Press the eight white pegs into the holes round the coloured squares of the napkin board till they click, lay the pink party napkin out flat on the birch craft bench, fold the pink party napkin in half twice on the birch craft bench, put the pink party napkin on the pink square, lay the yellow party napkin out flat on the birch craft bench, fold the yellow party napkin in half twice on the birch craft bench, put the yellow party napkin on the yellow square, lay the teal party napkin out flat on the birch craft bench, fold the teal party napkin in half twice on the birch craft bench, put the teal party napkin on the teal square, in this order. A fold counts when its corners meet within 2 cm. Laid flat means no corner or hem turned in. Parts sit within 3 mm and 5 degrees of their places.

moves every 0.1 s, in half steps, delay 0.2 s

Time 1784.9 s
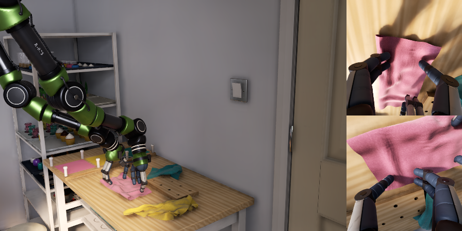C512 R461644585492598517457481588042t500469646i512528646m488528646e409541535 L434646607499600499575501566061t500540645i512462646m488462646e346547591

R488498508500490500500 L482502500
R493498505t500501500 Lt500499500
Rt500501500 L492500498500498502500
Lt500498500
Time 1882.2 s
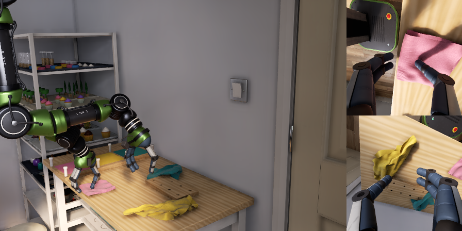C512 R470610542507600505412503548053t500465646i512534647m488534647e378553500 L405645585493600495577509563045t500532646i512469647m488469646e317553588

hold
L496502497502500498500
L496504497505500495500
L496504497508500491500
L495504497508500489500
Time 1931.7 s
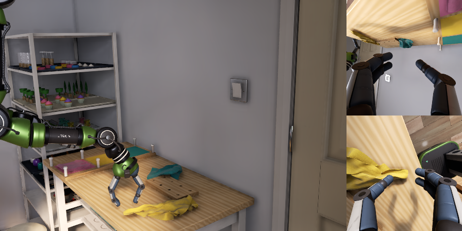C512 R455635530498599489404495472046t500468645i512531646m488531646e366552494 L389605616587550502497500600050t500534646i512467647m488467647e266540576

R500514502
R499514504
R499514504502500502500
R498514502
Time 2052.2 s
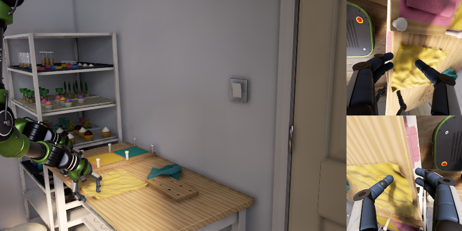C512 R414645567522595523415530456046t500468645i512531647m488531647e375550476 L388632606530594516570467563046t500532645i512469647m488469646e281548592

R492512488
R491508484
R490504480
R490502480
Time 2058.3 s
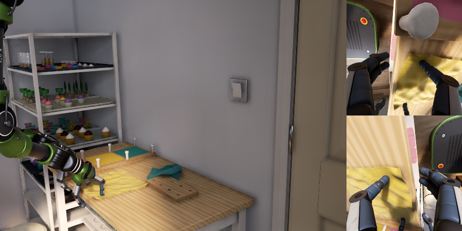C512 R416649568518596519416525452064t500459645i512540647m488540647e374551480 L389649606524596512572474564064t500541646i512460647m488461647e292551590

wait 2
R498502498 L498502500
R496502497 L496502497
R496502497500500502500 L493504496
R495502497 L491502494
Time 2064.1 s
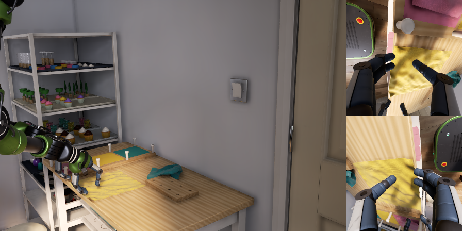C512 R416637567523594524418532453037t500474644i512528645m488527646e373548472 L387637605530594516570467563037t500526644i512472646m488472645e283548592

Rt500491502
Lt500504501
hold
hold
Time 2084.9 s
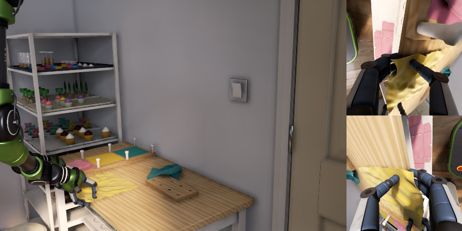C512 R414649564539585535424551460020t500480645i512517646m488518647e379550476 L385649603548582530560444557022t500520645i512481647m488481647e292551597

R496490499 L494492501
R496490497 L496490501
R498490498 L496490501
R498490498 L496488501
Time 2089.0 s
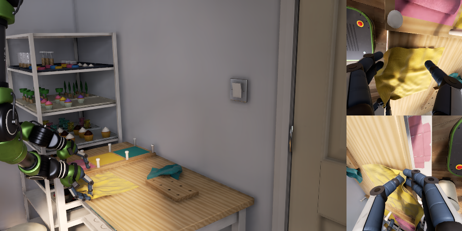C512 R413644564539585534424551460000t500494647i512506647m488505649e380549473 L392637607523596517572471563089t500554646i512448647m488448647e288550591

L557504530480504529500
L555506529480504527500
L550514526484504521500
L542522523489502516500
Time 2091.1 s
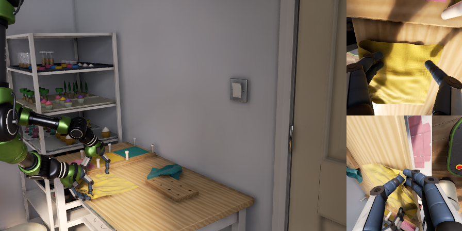C512 R413644564539586534424551460000t500494647i512506647m488505649e380549473 L410643616499600499578501563089t500554646i512448647m488448647e319553590

L497510504
L497510504
L497508504500502498500
hold
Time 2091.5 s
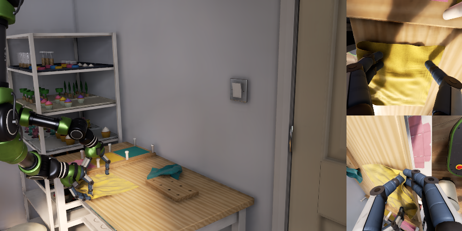C512 R413644564539586534424551460000t500494647i512506647m488505649e380549473 L410645617499600499578502563089t500554646i512448647m488448647e320553590

L498502500
L498500500500500500500
hold
hold
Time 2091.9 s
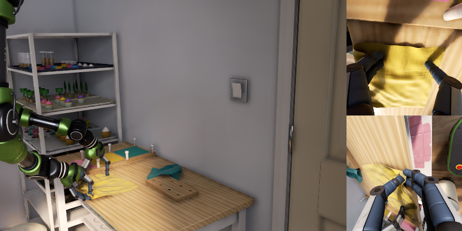C512 R413644564539586534424551460000t500494647i512506647m488505649e380549473 L410646617499600499578501562089t500554646i512448647m488448647e320553591

hold
Lt500500499
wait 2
L498502500
hold
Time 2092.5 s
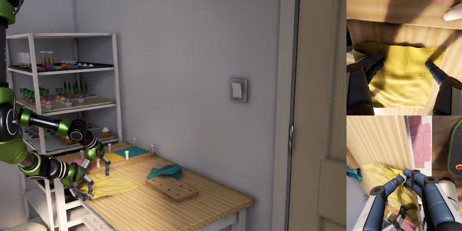C512 R413644564539586534424551460000t500494647i512506647m488505649e380549473 L410646617499600499578501562089t500554645i512448647m488448647e320553591

L498504500
Lt500500501
hold
hold
Li500499500
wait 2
L496504497
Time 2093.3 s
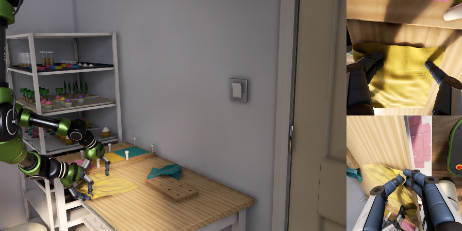C512 R413644564539586534424551460000t500494647i512506647m488505649e380549473 L410646617500600499578501562090t500554646i512447647m488447647e320553591

L495502497m500500499
L491502494
L487502491
L484502489t500499500m500499500
L482502488
L482502488m500500501
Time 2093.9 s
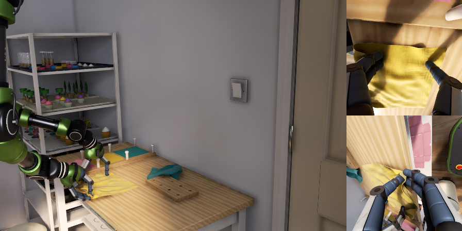C512 R413644564539586534424551460000t500494647i512506647m488505649e380549473 L409646617500600499578501562091t500555646i512447647m488447646e319553590

L484502489
L484502489t500498499
L484502489t500498500
L484502489
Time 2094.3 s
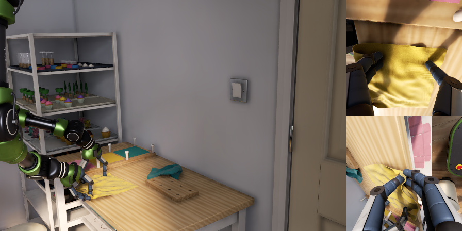C512 R413644564539586534424551460000t500494647i512506647m488505649e380549473 L407646615500600499578501562091t500555646i512447647m488447647e316553590

L484502489
L482502490
L482502490
L484502491
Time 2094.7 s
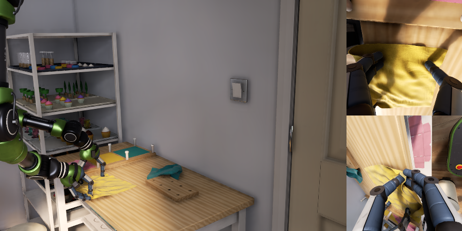C512 R413644564539586534424551460000t500494647i512506647m488505649e380549473 L405646613499600499578501562090t500554645i512447647m488447647e314553589

L485504491
L489504494m500499499
hold
hold
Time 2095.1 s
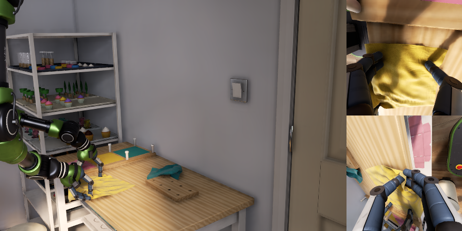C512 R413644564539586534424551460000t500494647i512506647m488505649e380549473 L402646612500600499578501562090t500554645i512447647m488447647e312553589

hold
hold
Lm500500501
hold
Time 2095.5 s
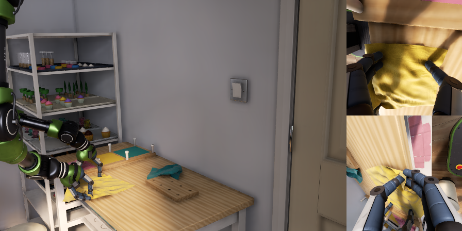C512 R413644564539586534424551460000t500494647i512506647m488505649e380549473 L402646611500600499578501562090t500554645i512447646m488447646e311553589

hold
hold
hold
Lm500501500
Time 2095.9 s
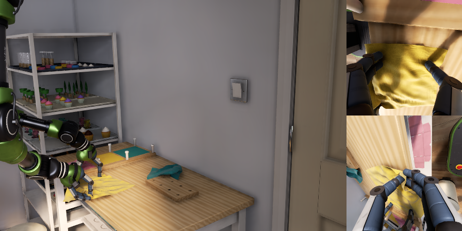C512 R413644564539586534424551460000t500494647i512506647m488505649e380549473 L402646611500600499578501562090t500554645i512447647m488446647e311553589

hold
hold
hold
hold
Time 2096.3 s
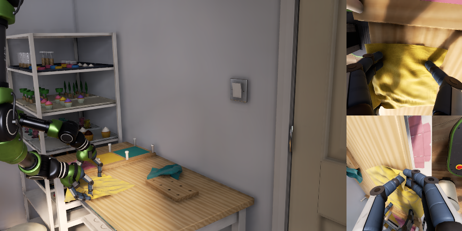C512 R413644564539586534424551460000t500494647i512506647m488505649e380549473 L402646611500600499578501562090t500554645i512447647m488447647e311553589

L498502500
L502502502
L505502505
L507504505i500500501
L509502508
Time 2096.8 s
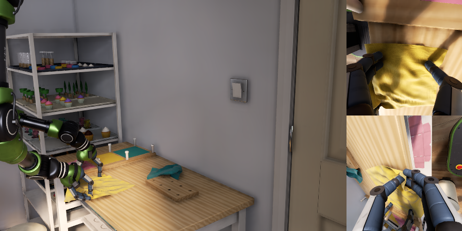C512 R413644564539586534424551460000t500494647i512506647m488505649e380549473 L402646612500600499578501562090t500554645i512447647m488447647e311553589

L511502508
L513502509
L511502508i500503500
L511504508t500501500
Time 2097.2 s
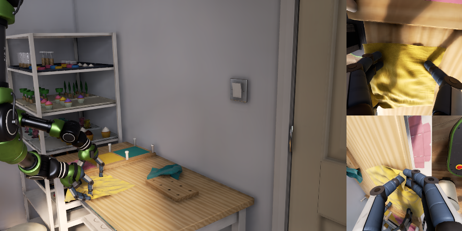C512 R413644564539586534424551460000t500494647i512506647m488505649e380549473 L404646613499600499578501562090t500553646i512445647m488447647e313553589

L511502508i500503500
L511502508i500503500
L511502508
L511502508t500501500
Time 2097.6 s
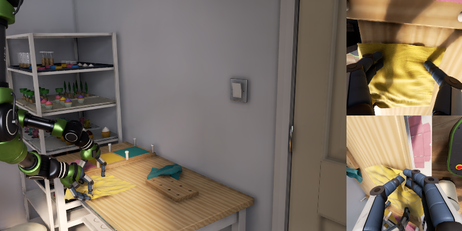C512 R413644564539586534424551460000t500494647i512506647m488505649e380549473 L406646614499600499578501562089t500553645i512446647m488447647e315553590

L511502508i500502500
L511502508t500502500
L511502508
L511502508
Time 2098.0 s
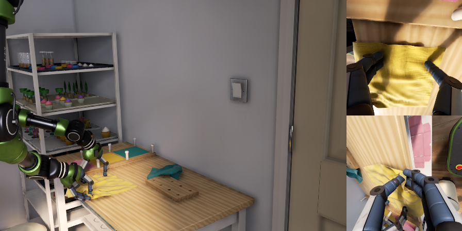C512 R413644564539586534424551460000t500494647i512506647m488505649e380549473 L408646616499600499578501562089t500553645i512447647m488447647e318553590

L511502508
L511502508
L511502508
L511502508i500501500
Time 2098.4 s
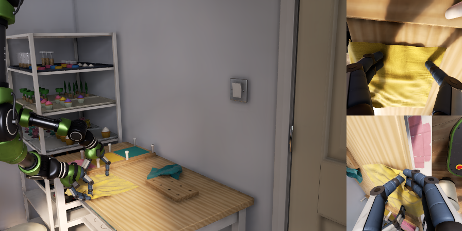C512 R413644564539586534424551460000t500494647i512506647m488505649e380549473 L410646617499600499578501562090t500554645i512448647m488447647e320553591

L511502508
L511502508
L511502506
L511502506i500501500
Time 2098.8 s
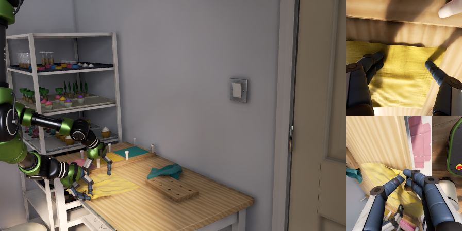C512 R413644564539586534424551460000t500494647i512506647m488505649e380549473 L412646618499600499578501562090t500555645i512448647m488447647e322553591

L511502508i500499500
L511502508i500499500
L511502508
L511502508
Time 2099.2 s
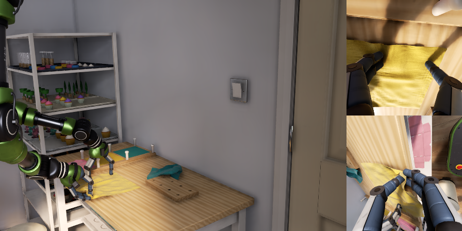C512 R413644564539586534424551460000t500494647i512506647m488505649e380549473 L414646620499600499578501562090t500555645i512447646m488447647e324552592

L511502508t500500501
L509502506i500501500
L505502505
hold
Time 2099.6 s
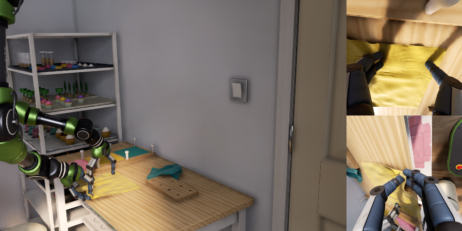C512 R413644564539586534424551460000t500494647i512506647m488505649e380549473 L416646621500600499578501562090t500554646i512447646m488447647e327552592

Li500502500m500501500
Lt500496500i500505501m500504501
Lt500491500i500508501m500508501
Lt500490499i500508500m500509500
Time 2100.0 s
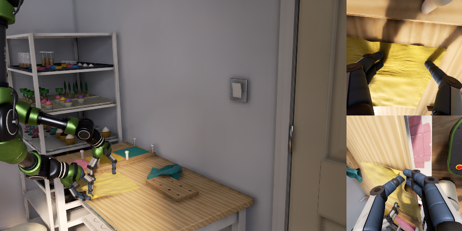C512 R413644564539586534424551460000t500494647i512506647m488505649e380549473 L417646621500600500578500562089t500554646i512448646m488447647e328552593

Lt500493500m500507500
L498504500t500495499i500505499m500505499
Lt500497500i500504500m500504500
hold
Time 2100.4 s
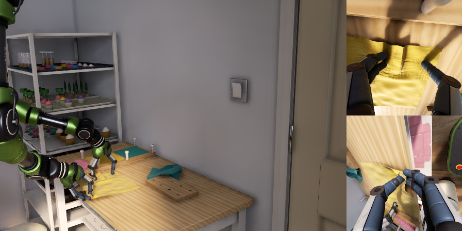C512 R413644564539586534424551460000t500494647i512506647m488505649e380549473 L417646621500600499578501562074t500546646i512455647m488455647e328552593

Lt500498500i500503500m500503500
hold
L498498500500500500500
L498494500t500489499i500509499m500509499
L498488500t500476496i500518498m500519498
L494478499t500464490i500528494m500529494
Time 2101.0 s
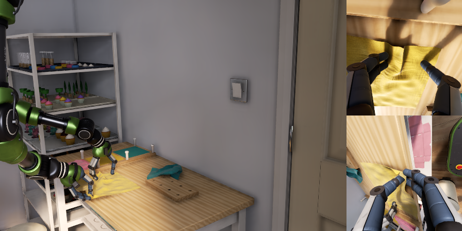C512 R413644564539586534424551460000t500494647i512506647m488505649e380549473 L417646622500600499578501562068t500544645i512459646m488458647e328552593

L489470496t500505501i500496501m500497501
L498500500m500488502
Lt500522505
hold
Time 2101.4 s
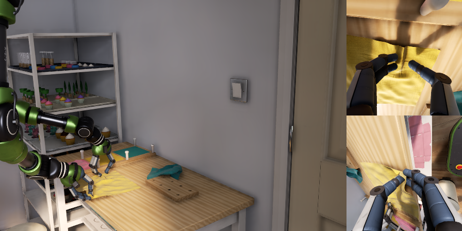C512 R413644564539586534424551460000t500494647i512506647m488505649e380549473 L416643621499600499578501562021t500517640i512479643m488479644e326552592

hold
hold
hold
hold
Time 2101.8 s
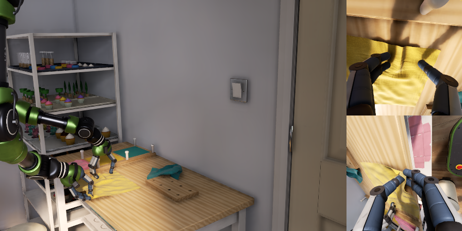C512 R413644564539586534424551460000t500494647i512506647m488505649e380549473 L417645622499600499578501562059t500539645i512463647m488463647e327552593

hold
hold
L498492500t500498500i500503500m500503500
L496482497t500495500i500505500m500505500
L491474496500500498500m500505500
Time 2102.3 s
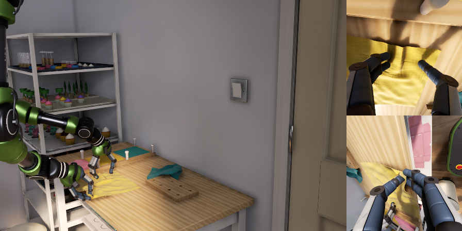C512 R413644564539586534424551460000t500494647i512506647m488505649e380549473 L417645622499600499578501562059t500539645i512463647m488462647e327552593

L482472490503500495500t500495500i500505500m500505500
L470480486504500493500t500496499m500504499
L463488480506498489500t500486497i500511498m500511498
L462496478507498487500t500496499i500503499m500504499
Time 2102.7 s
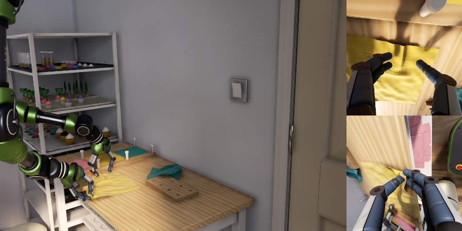C512 R413644564539586534424551460000t500494647i512506647m488505649e380549473 L416641621501600500578500562050t500534645i512467647m488467647e324552592

L462500478507498487500t500502501i500499500m500499500
L462502478507498487500m500495501
L462502478506498489500
L460502476506498489500
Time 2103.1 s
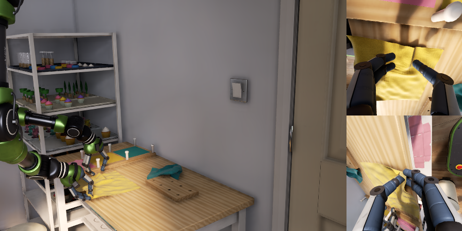C512 R413644564539586534424551460000t500494647i512506647m488505649e380549473 L410640618507600503577492563038t500528644i512472646m488473646e314553589

L460502476505498487500
L460502478505498487500
L460502478507498487500
L460502478507500487500
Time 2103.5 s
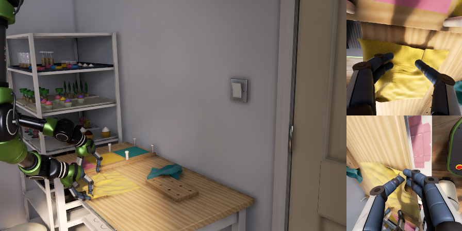C512 R413644564539586534424551460000t500494647i512506647m488505649e380549473 L404640614514599507576485563045t500532645i512470646m488469646e305553588

L460504476506500489500
L460504476506498489500
L460504476506498489500
L462504478505498487500
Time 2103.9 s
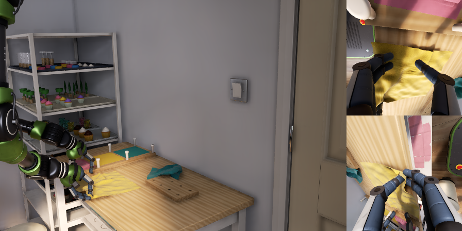C512 R413644564539586534424551460000t500494647i512506647m488505649e380549473 L397641610521597511574477563045t500532645i512469646m488469646e296552588

L461504480505498487500
L469502484504498489500
L474502487504500493500
L484502491
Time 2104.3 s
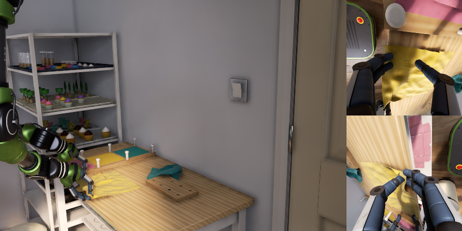C512 R413644564539586534424551460000t500494647i512506647m488505649e380549473 L391641607527595514571470563045t500532645i512469646m488469646e289550590

L491502494502500498500
hold
hold
hold
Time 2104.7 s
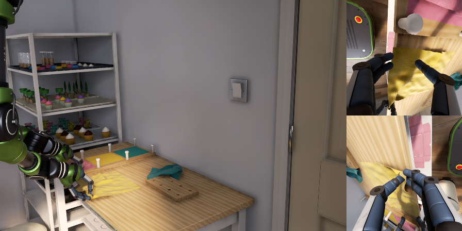C512 R413644564539586534424551460000t500494647i512506647m488505649e380549473 L388642605530594516570466563045t500532645i512469646m488469646e286549592

hold
L496502499
L492504498
L490508498498500500500
L490510498
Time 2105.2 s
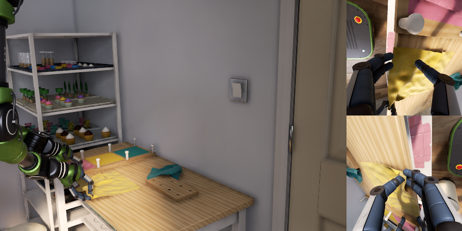C512 R413644564539586534424551460000t500494647i512506647m488505649e380549473 L388642605530594517570466563045t500532645i512469646m488469646e286549592

L490512498
L494512499
L496514499
L498514500
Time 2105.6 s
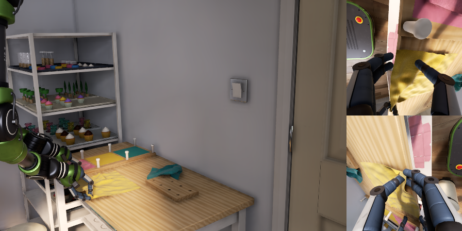C512 R413644564539586534424551460000t500494647i512506647m488505649e380549473 L386644604531594516570466563045t500532645i512469646m488469646e286549592

L498514500
L500514500
L500514500
L498514500
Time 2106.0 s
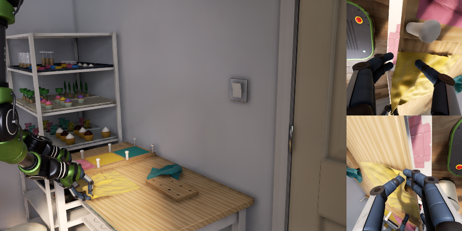C512 R413644564539586534424551460000t500494647i512506647m488505649e380549473 L386646604531594516570466563045t500532645i512469646m488469646e287549592

L500512500
hold
L500504500
hold
